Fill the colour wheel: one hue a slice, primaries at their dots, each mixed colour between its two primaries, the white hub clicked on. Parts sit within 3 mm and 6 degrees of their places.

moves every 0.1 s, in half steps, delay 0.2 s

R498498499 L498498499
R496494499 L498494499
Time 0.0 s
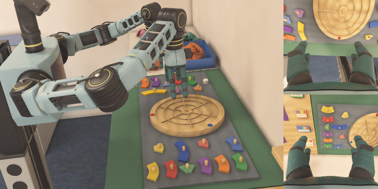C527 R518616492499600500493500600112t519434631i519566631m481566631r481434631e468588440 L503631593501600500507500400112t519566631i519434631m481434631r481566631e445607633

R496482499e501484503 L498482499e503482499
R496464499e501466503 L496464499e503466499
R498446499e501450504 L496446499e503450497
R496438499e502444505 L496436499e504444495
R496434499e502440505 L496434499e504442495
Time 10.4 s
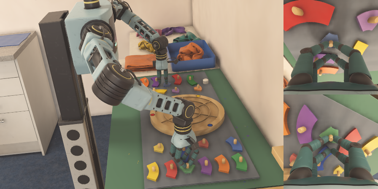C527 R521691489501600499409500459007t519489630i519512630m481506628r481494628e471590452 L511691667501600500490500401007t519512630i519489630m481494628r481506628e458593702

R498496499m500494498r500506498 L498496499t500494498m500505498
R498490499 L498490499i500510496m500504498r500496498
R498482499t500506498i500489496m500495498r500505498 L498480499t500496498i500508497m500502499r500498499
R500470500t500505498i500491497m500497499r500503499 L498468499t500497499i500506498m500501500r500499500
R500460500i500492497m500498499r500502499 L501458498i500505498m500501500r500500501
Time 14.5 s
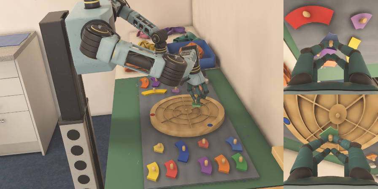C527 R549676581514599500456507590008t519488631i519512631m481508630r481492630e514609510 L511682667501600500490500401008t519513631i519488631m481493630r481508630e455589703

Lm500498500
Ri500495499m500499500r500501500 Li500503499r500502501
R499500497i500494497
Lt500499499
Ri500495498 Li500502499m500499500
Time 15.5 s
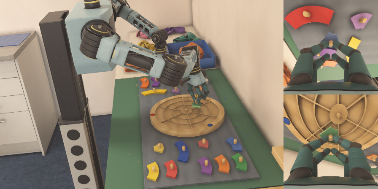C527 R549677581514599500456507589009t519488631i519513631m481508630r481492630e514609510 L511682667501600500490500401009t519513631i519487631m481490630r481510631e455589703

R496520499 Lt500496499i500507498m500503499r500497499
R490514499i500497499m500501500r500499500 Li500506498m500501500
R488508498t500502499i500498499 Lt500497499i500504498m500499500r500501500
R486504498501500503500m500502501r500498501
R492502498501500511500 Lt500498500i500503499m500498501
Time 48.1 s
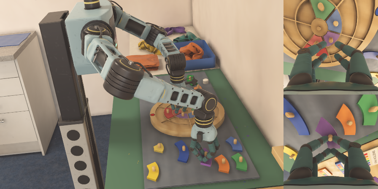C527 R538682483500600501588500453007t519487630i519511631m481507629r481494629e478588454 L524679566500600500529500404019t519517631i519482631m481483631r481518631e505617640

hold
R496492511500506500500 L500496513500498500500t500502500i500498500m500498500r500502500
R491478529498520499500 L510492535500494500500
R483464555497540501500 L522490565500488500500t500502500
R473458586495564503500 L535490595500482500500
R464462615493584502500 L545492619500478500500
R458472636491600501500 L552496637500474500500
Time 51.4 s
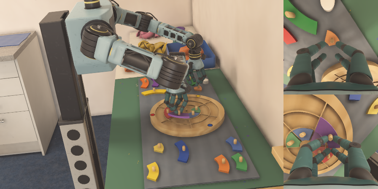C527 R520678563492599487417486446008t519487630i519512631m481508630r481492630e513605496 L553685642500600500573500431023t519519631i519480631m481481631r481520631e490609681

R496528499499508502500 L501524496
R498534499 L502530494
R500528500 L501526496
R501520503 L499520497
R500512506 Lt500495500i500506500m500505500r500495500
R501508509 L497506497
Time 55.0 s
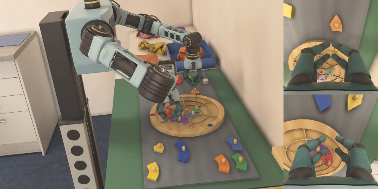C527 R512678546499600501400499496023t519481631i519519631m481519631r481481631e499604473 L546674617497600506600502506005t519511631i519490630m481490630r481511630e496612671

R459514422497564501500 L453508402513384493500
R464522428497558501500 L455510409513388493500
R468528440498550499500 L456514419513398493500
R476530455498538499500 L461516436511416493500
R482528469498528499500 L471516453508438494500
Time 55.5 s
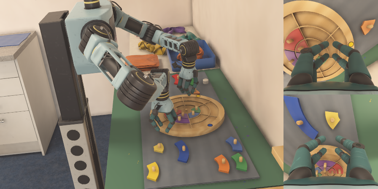C527 R504680530499600500409499541023t519481631i519519631m481519631r481481631e485601460 L537675597493599511564495577008t519512631i519488631m481488631r481512631e499620656

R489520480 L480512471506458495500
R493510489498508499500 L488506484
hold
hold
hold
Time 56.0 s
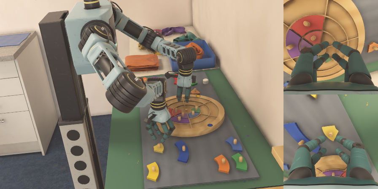C527 R501685523500600499418500558023t519481631i519519631m481519631r481481631e479600457 L531678587491599514526488596008t519512631i519488631m481488631r481512631e498625647

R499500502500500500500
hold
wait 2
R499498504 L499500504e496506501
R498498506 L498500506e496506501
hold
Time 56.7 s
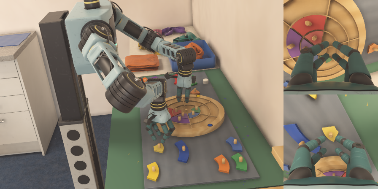C527 R501685523499600499419500558023t519481631i519519631m481519631r481481631e478600457 L531678587491599514525488596008t519512631i519488631m481488631r481512631e498625646

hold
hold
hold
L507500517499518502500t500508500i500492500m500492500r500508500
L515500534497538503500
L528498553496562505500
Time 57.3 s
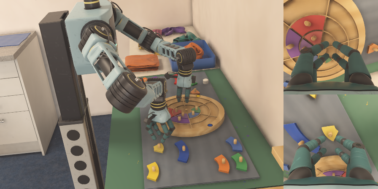C527 R501685524499600499419500558023t519481631i519519631m481519631r481481631e479600457 L531678587491599514524489596008t519512631i519488631m481488631r481512631e498626646

L534496567494578506500i500497500r500503500
L540494581494594506500
L541494590492604506500
L541494597490610505500
L538498600488612505500
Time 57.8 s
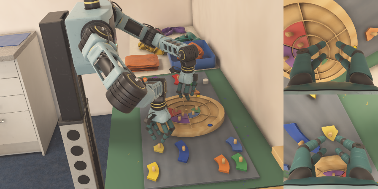C527 R501685524499600499419500558023t519481631i519519631m481519631r481481631e479600457 L537678597494599514562493578023t519520631i519481631m481481631r481519631e499621655

L536502601488612505500
L535506603486610504500
L530514597487602502500
L527524588487588502500
L520530569489568501500
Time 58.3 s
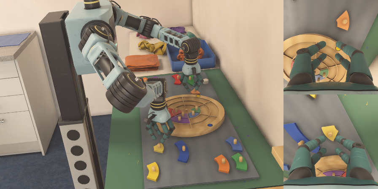C527 R501685524499600499419500558023t519481631i519519631m481519631r481481631e479600457 L545678617499600508599500512023t519520631i519481631m481480631r481519631e496613670

L514532550492548500500
L506522527
L502512513
L499504504500504500500
hold
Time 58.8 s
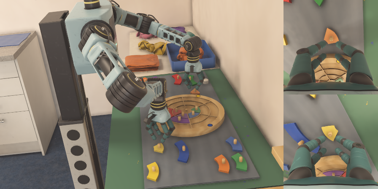C527 R501685524499600499419500558023t519481631i519519631m481519631r481481631e479600457 L549684630500600501594500467023t519520631i519481631m481480631r481519631e492611678

hold
hold
R498512499e507500504 L497512501
R497524497 L497524503
R499530496 L497532503
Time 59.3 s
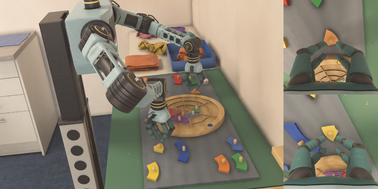C527 R501685524499600499419500558023t519481631i519519631m481519631r481481631e479600457 L550685630500600501594500465023t519520631i519481631m481480631r481519631e492611678

R499528497 L497530501
R498520499 L497522501
R496514499 L497512501
L497506501
R498502499
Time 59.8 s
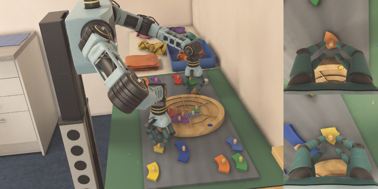C527 R501690523499600499419500558023t519481631i519519631m481519631r481481631e480601458 L549690631500600501594500465023t519520631i519481631m481480631r481519631e492613676

hold
Rt500504500i500494500m500495500r500505500 Lt500494500i500505500m500505500r500495500
hold
Rt500504500i500494500m500495500r500505500 Lt500494500i500505500m500505500r500495500
Rt500505500i500496500m500495500r500505500 Lt500496500i500505500m500505500r500495500
Rt500503499i500495498m500495498r500505498 Lt500495498i500508498m500507498r500493498
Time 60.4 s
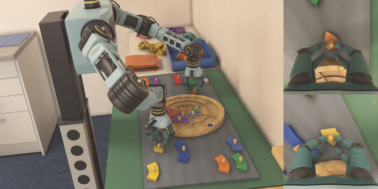C527 R501691523499600499419500558017t519483631i519516632m481516631r481483631e480601458 L549691631500600501594500465016t519516631i519483631m481483631r481517631e492613676

Rt500508497i500486494m500487495r500514495 Lt500499500i500502500m500503500r500498500
Rt500511495i500481491m500483492r500518492 Lt500496498i500505498m500504498r500496498
Rr500514494 Lt500494497i500509496m500506497r500494497
Rt500510496i500484493m500490495 Lt500494498i500508497m500505498r500495498
Rt500509497i500485494m500491496r500508496 L498500499r500496499
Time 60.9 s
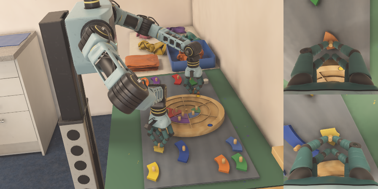C527 R501691523499600499419500558007t519487630i519511630m481506628r481494628e480601458 L549691631500600501594500465009t519513631i519487631m481489630r481511630e492613676

Ri500486494 Lt500494498i500509496m500504499r500496499
Rt500508497m500492496 L498498499m500503499r500497499
R497496501i500487494m500493497r500507497 L498496499t500495498i500508497m500502499r500498499
R497490501t500507497i500488495m500494497r500506497 L497488501t500496499i500506498m500500499r500500499
R498482499i500489495 L497480501m500499500r500501500
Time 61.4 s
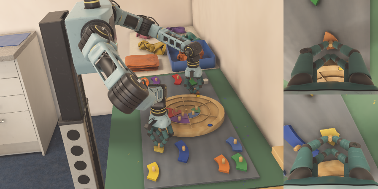C527 R501691523499600499419500558007t519488630i519510631m481506628r481494628e480601458 L549691631500600501594500465007t519511631i519488631m481493629r481507629e492613676

R498470499m500495498r500505498 L497470501t500497499i500505498
R498460499t500506498 L498462499
R498458499t500507498 L498460499
R499464502 L498464499
R500476500 L498476499
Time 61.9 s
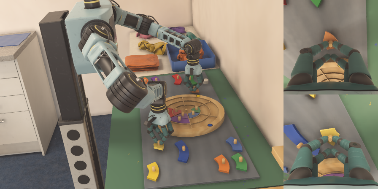C527 R501687523500600499419500558007t519487630i519511631m481506629r481494629e479600457 L549687631500600501594500465008t519512631i519487631m481492629r481508629e492611677

Rt500506498i500490496r500504498 L498486499
Ri500491496m500496498
R497498501t500505498i500491497m500497499r500503499
Ri500492497
Rr500502499
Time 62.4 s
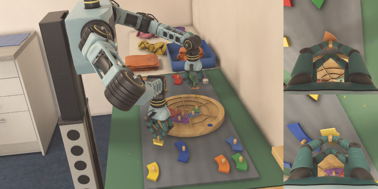C527 R501682523500600499419500558007t519487631i519511631m481506629r481494629e478598456 L549682630500600501594500465008t519512631i519487631m481492629r481508629e492610678

Rm500497499
Rt500504498i500492497m500498499
hold
hold
Rt500506498i500491496m500496498r500504498 L493484481502484501500
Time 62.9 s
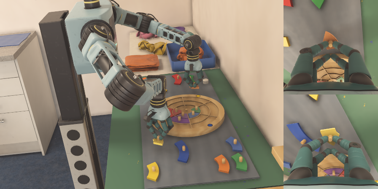C527 R501682523499600499419500558008t519487630i519511631m481507629r481493629e478598456 L549682630500600501594500465008t519512631i519487631m481492629r481508629e492610678

Rt500507497i500489495m500494497r500506497 L488470463504464501500
Ri500488495m500493497 L479462439506440502500
Rt500508497r500507497 L469462423508420502500
Ri500487495m500493497 L463470409510404501500
Rt500508497i500486494m500492496r500508496 L461478402510394501500
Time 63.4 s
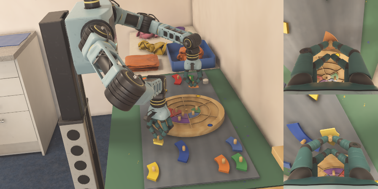C527 R501682523499600499419500558007t519488630i519511631m481506628r481494629e478598456 L547678624499600503599501486008t519512631i519487631m481492629r481508629e493610677

L462488400511388499500
Ri500487494m500493497r500507497 L459496402513386498500
L454502404513384498500
L453504408514386496500
L455508417514396496500
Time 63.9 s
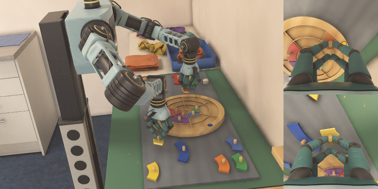C527 R501682523499600499419500558007t519488630i519511631m481506628r481494628e478598456 L540675605495599509582499557008t519512631i519487631m481492629r481508629e498616665

L460512427512410495500
L467514444510430495500
L475514459508448496500
L484510478505468497500
hold
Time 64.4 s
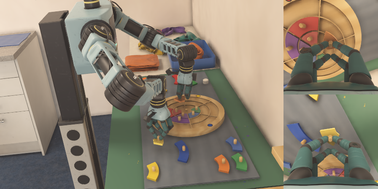C527 R501682523499600499419500558007t519488630i519511631m481506628r481494629e478598456 L532677589491599513530490595008t519512631i519487631m481492629r481508629e499623650

hold
hold
hold
hold
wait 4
L499516504501498498500
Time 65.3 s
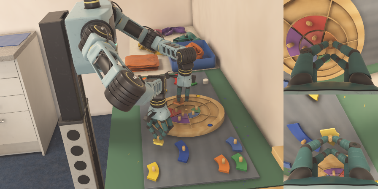C527 R501682523499600499419500558007t519488630i519511631m481506628r481494629e478598456 L531678587490599514520488597008t519512631i519487631m481492629r481508629e499624647

L501532504499498497500
L501538504
L501534503
L503522499
L504514495
L505506491
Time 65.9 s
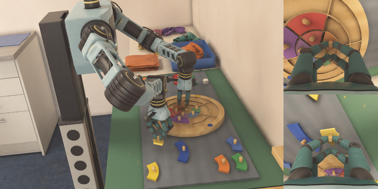C527 R501682523499600499419500558007t519488630i519511631m481506628r481494629e478598456 L531683588491599513519489597008t519512631i519487631m481492629r481508629e498625647

L505504491499500497500
L502500494492500493500
L497500501483500488500
L496500507476500484500t500496499i500506498m500501500r500499500
L493502508476500484500t500495499i500507498m500502500r500498500
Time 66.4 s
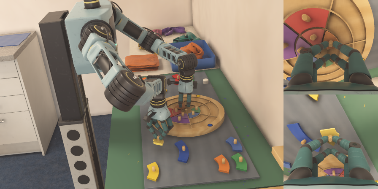C527 R501682523499600499419500558007t519488630i519511631m481506628r481494629e478598456 L532685586492599512519489598008t519512631i519488631m481492629r481508629e498626645

L493504508t500495498
L496504507493500496500t500496498i500505498
Lt500499499i500502499m500500499r500500499
L499502502t500501500i500499500m500498500r500502500
Lt500504500i500497500m500496500r500504500
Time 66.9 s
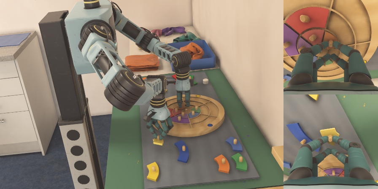C527 R501682523499600499419500558007t519488630i519511631m481506628r481494629e478598456 L532686587500600500519500598008t519512631i519488631m481493629r481507629e494627654

Lt500505500i500496500m500495500r500505500
Li500496500
Rt500507498m500494497r500506497 Li500498500m500496501r500504501
Li500499500m500496501r500504501
L497498501i500499500m500496502r500504502
